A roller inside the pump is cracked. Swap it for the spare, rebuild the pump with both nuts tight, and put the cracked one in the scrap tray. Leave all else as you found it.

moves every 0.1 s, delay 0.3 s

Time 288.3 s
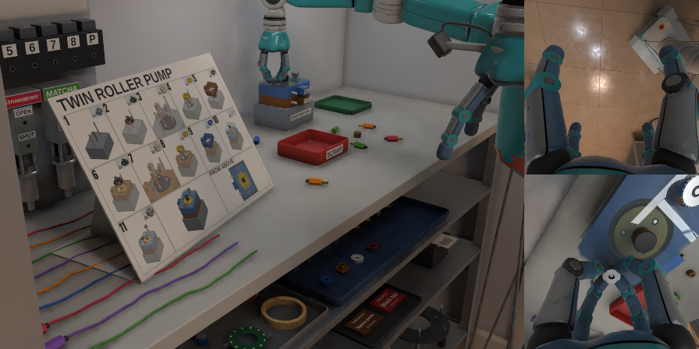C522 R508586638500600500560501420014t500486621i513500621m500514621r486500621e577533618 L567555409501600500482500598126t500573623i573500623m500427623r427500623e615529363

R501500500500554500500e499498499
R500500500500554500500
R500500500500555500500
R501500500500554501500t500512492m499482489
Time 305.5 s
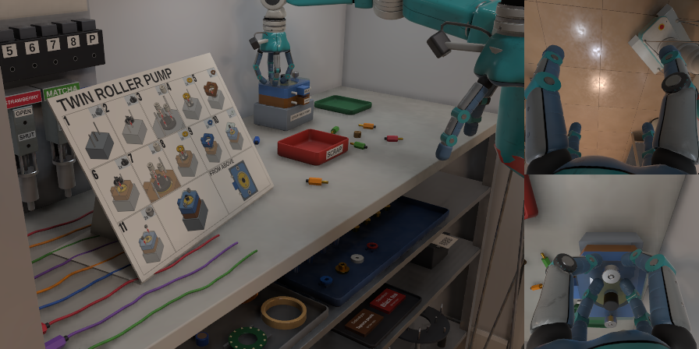C522 R507586638500600500463500593034t500476623i524500623m500524623r476500623e577531617 L567555409501600500482500598126t500573623i573500623m500427623r427500623e615529363

R501499500500446499500r499500500
R500499500500446499500
R501499500500446500500
R501499500500446500500
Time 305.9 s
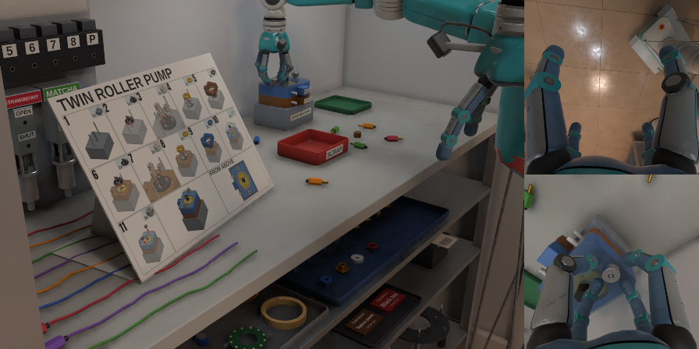C522 R507587638500600500407500538034t500476623i524500623m500524623r477500623e577531617 L567555409501600500482500598126t500573623i573500623m500427623r427500623e615529363

R501499501500447500500
R500499500499447499500e499501498
R501499501500446499500
R501499500500446500500
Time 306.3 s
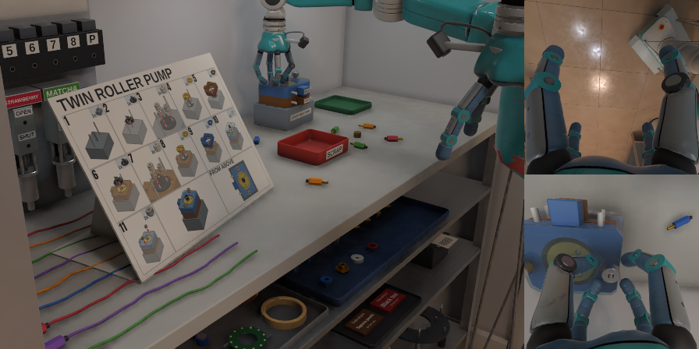C522 R507587638499600500409500459034t500476623i525500623m500524623r476500623e577533618 L567555409501600500482500598126t500573623i573500623m500427623r427500623e615529363

R501499500500446500500
R501499500500446500500e500499500
R501499500500446500500
R501499500500446500500
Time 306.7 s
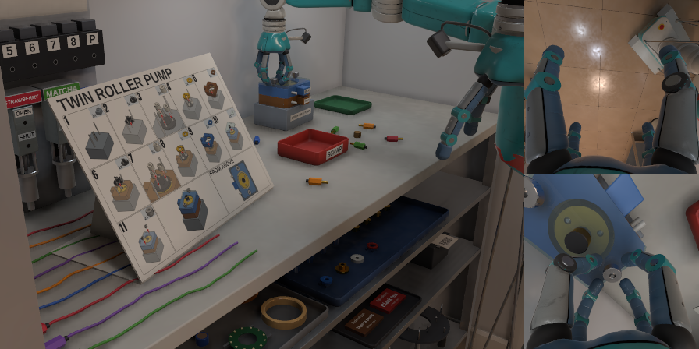C522 R507586638500600500466500406034t500476623i524500623m500524623r476500623e577533618 L567555409501600500482500598126t500573623i573500623m500427623r427500623e615529363

R501499501500446499500t500504500i496500500m500496500r504500500
R501499501500447499500t500511500i489500500m500491500r511500500
R503499503500451499500t500515493i479500490m500476489r521500490
R506500507501469500500t500525482i461500471m500459469r536500472
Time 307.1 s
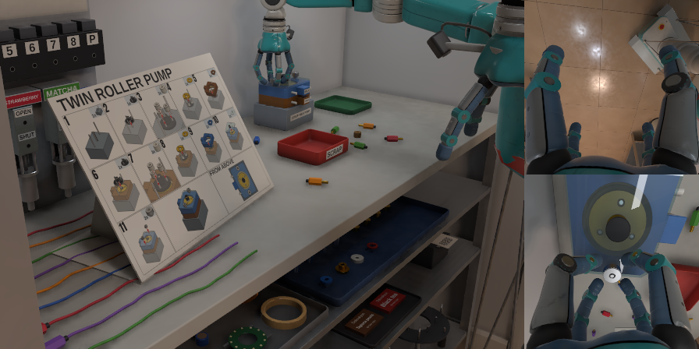C522 R507587637499600500545500411035t500476623i524500623m500525624r476500623e577534618 L567555409501600500482500598126t500573623i573500623m500427623r427500623e615529363

R506501510501489500500t500528473i449500450m500453450r538500457
R502499505t500525478i458500459m500463462r530500469
R502498506501505500500t500523481i457500459m500465466r528500474
R503497506500523501500t500522482e501494500
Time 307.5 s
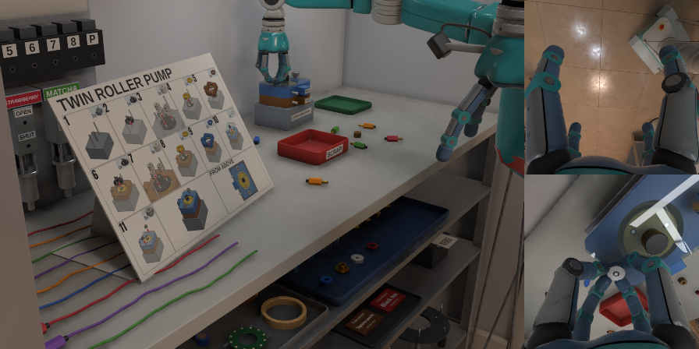C522 R507587637499600499586500449011t500489619i519500622m500513620r493500616e577534618 L567555409501600500482500598126t500573623i573500623m500427623r427500623e615529363

R503497506500542501500i456500458
R504498506500551500500
R504498505500553500500
R505497504500553500500
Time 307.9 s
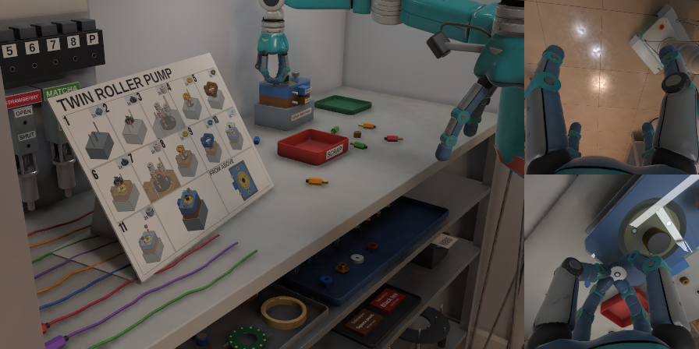C522 R507587637500600500573500432008t500491617i520500622m500512618r494500616e576533617 L567555409501600500482500598126t500573623i573500623m500427623r427500623e615529363

R505497502500553501500
R505497502500553501500
R504497501500553501500e502495501
R504498500500553501500i456499457m501466467r527499473
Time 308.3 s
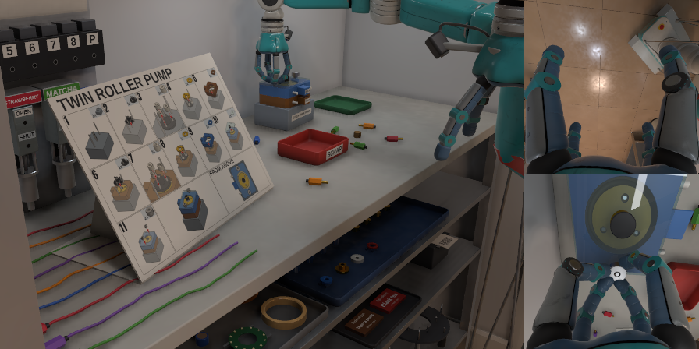C522 R506587637500600500506500400007t500490617i520500622m500512618r494500616e576534617 L566555409501600500482500598126t500573623i573500623m500427623r427500623e615529363

R503497499500553501500
R502498498500552501500
R501497497500552501500
R500497496501553501500i456499458m501466468r527499473
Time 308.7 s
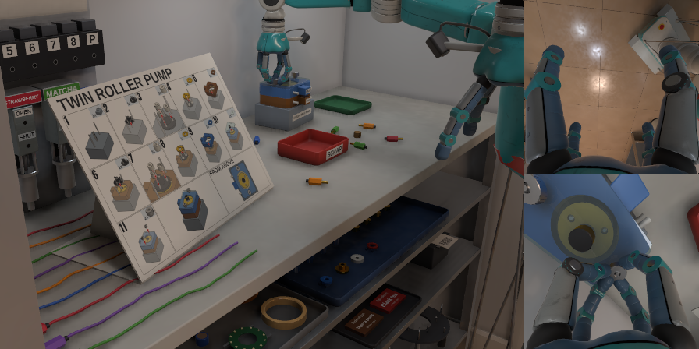C522 R507587639500600500434500425007t500490617i520500622m500511618r495500616e576533617 L567555409501600500482501598126t500573623i573500623m500427623r427500623e615529363

R498497495501552501500i456499457m501466468r527499473e499495498
R497498495500552501500i456499457m501467468r527498473e499495497
R496498495500552502500i456499457m501467468r527498473
R494498495501553502500i456499457m501467468r527498473
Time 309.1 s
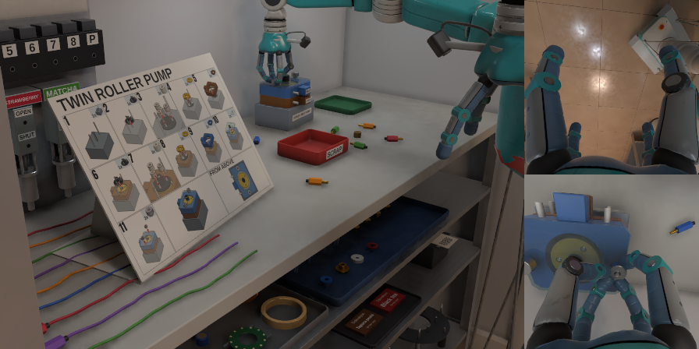C522 R509587639501600500400501492007t500490617i521500621m500511618r495500616e577532617 L567554409501600500482501598126t500573623i573500623m500427623r427500623e615529363

R494499497501553501500t501522481i456498457m502468469r526498474
R494499498501553501500i456498457m502468469r526498474
R495499499501553501500i458500461m500469467r527500472e497497496
R497498500501553501500e498496497
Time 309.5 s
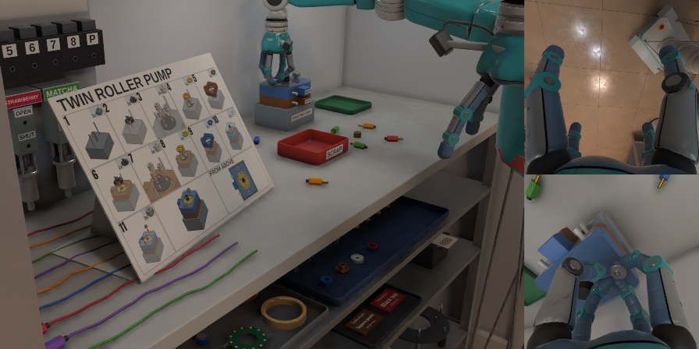C522 R509587638500600499422501563005t500491617i520500621m500510618r495500616e577532618 L567554409500600500482500598126t500573623i573500623m500427623r427500623e615529363

R496498500501553501500t500521483i457500461m500470469r527500473
R497498501501554500500i456500460
R498498502501553500500t500520484m500470469r525500475
R500499503501553500500t500521482i451500457m500469466r525500474e499496497
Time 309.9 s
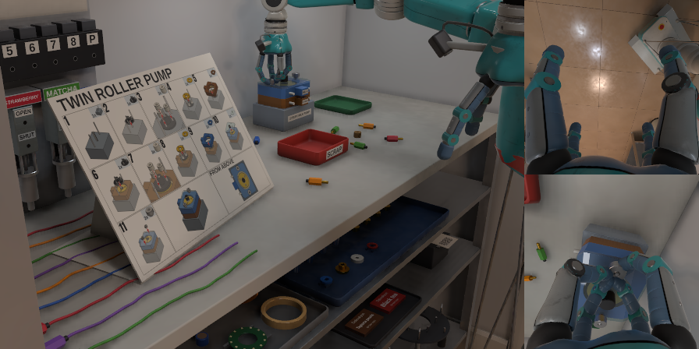C522 R508588637500600499488500599000t500495615i519500619m500504615r498500613e577531617 L567555409501600500482500598126t500573623i573500623m500427623r427500623e615529363

R499501503501550500500i452500454m500471469r522500476
R501501506501533499500t500521481
R502501508501514499500
hold
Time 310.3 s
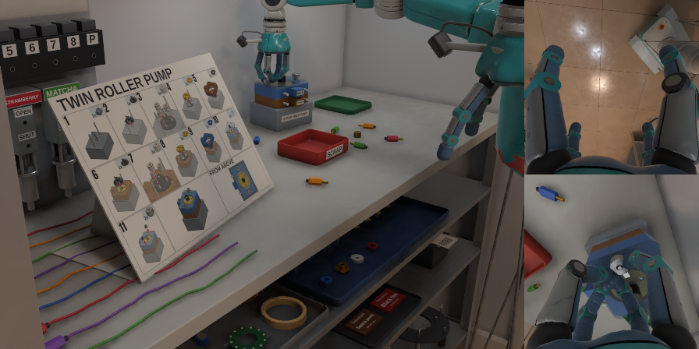C522 R507587636499600499559501581000t500495616i521500622m500503615r502500612e576529616 L567555408501600500482500598126t500573623i573500623m500427623r427500623e615529363

hold
Rt500519483i454500459m500473473r520500480
Rt500506495i468500480m500488491r505500496
Rt500489504i493500497m500511505r483500508
R504501508t500483506i503500501m500520508r474500511
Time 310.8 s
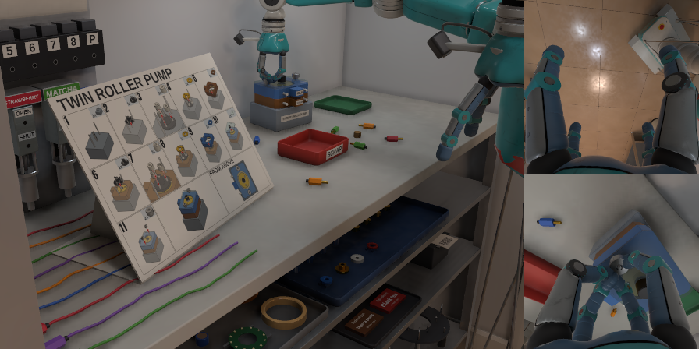C522 R507587636499600499573501569000t500494617i521500622m500503616r502500612e576530616 L567555408501600500482500598126t500573623i573500623m500427623r427500623e615529363

Rt500484505m500517506
Rt500490503i506500502r483500506
Rt500497501r493500502
Ri506500501m500505501r496500501
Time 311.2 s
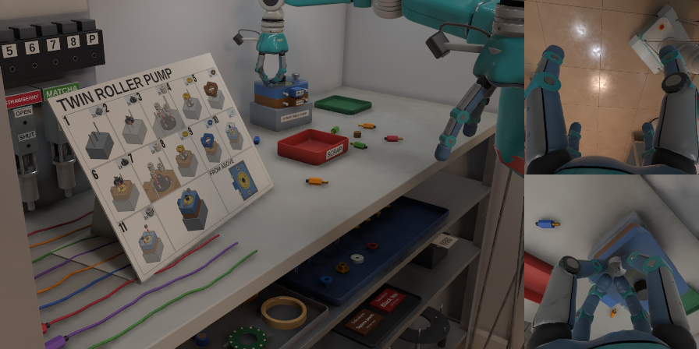C522 R506587636499600499573501568026t500479622i520500622m500518622r482500622e576530616 L566555408501600500482500598126t500573623i573500623m500427623r427500623e615529363

Rr496500501
Ri506500501m500505501
Rm500508502r499500500
Ri501500501m500509503
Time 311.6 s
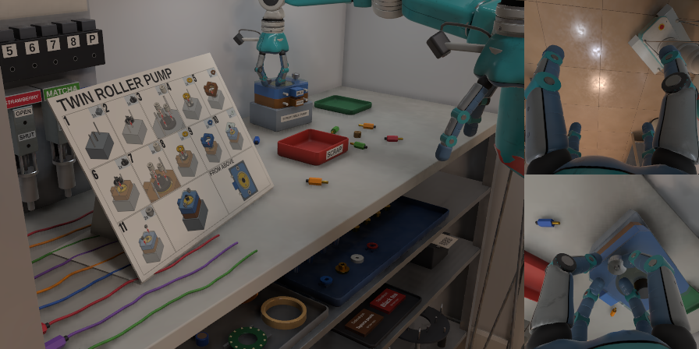C522 R507587637500600500574500568030t500476623i526500623m500520622r476500623e576530616 L567555408501600500482500598126t500573623i573500623m500427623r427500623e615529363

Ri500500501m500510503
R502496503t500503499i498500499m500502501r503500499
R502486503t500509497i488500496m500492497r511500496
R503478502t500514494i479500491m500482491r520500491
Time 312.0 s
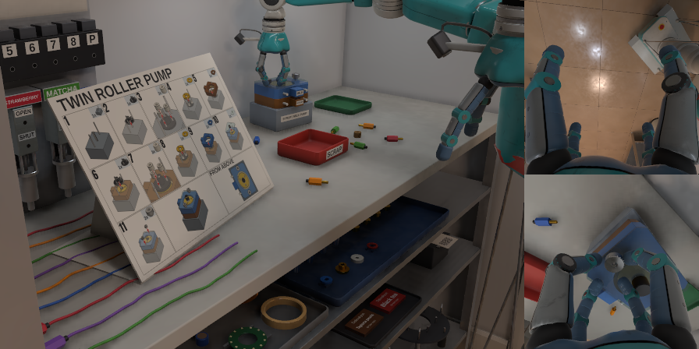C522 R507587637500600500574500567031t500476623i527500624m500520622r476500623e576529616 L567555408501600500482500598126t500573623i573500623m500427623r427500623e615529363

R505476499t500499501i499500501m500502501r498500501
R514480495i506500503
R527488490500499500500r489500505
R538496486
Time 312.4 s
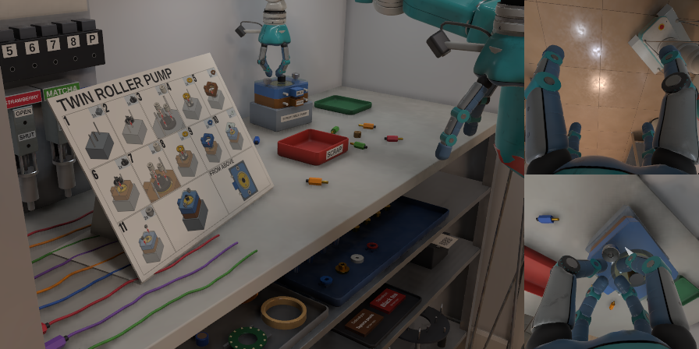C522 R508580638500600500574500567012t500485620i513500619m500511618r488500618e577527616 L567555409501600500482500598126t500573623i573500623m500427623r427500623e615529363

R545503484500499500500
R547508482499498500500
R548512482499498500500m500501500
R547516482499498500500
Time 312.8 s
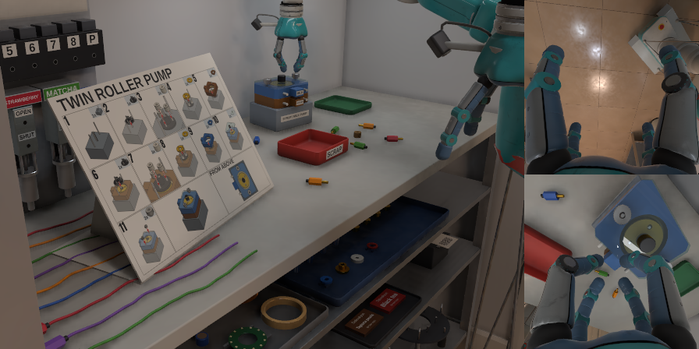C522 R523578632500600501573500568030t500478623i522500623m500522623r478500623e595522628 L567555409501600500482500598126t500573623i573500623m500427623r427500623e615529363

R546519483
R544523484500498499500
R541527485500498499500
R536532486e524508505
